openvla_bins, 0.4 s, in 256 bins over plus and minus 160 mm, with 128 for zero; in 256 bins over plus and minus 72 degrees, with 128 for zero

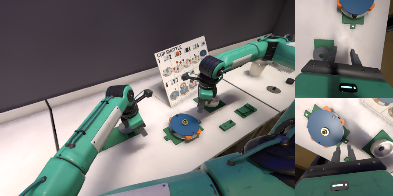R 240 44 739, 0 77 64, 22 -62 75, 24. L -22 127 667, 32 64 70, 39 59 -71, 44. Base. Camera 1471, 0 -77 -64

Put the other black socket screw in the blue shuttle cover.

172 130 126 128 106 111 55 128 128 128 128 128 128 102 128 128 128
